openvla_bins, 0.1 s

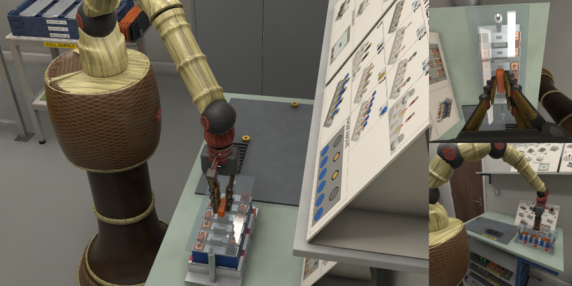R 20 163 1420, 4 80 59, -97 -10 20, 17. Base. Camera 1136, -4 -80 -59

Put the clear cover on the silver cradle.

129 129 127 128 128 128 0 128 128 128
